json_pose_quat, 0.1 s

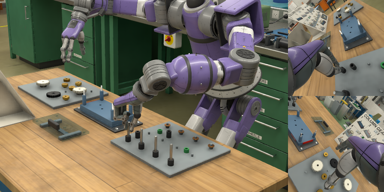R 476 -268 162, 0 0 -100, 90 43 0, 96, tips 15 -12 123, 24 105 124, 6 106 125, -10 40 66. L 588 224 62, 1 -4 -100, -26 96 -4, 0, tips 15 -36 124, 17 -55 126, 6 -44 73, -10 -40 64. Base. Camera 1408 1311 662, -59 -73 -34, -78 63 1
{"right": {"position": [0.476, -0.268, 0.162], "rotation": [0.000, 0.534, 0.845, -0.001], "gripper": 0.096, "thumb": [0.015, -0.012, 0.123], "index": [0.024, 0.105, 0.124], "middle": [0.006, 0.106, 0.125], "ring": [-0.010, 0.040, 0.066]}, "left": {"position": [0.588, 0.224, 0.062], "rotation": [0.004, -0.132, 0.991, -0.021], "gripper": 0.000, "thumb": [0.015, -0.036, 0.124], "index": [0.017, -0.055, 0.126], "middle": [0.006, -0.044, 0.073], "ring": [-0.010, -0.040, 0.064]}, "base": [0.000, 0.000, 0.000]}

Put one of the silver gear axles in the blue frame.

{"right": {"position": [0.475, -0.268, 0.162], "index": [0.023, 0.106, 0.124]}, "left": {"position": [0.588, 0.224, 0.065], "gripper": 0.001, "thumb": [0.016, -0.045, 0.122], "index": [0.017, -0.045, 0.123], "middle": [0.006, -0.044, 0.070], "ring": [-0.010, -0.040, 0.061]}}
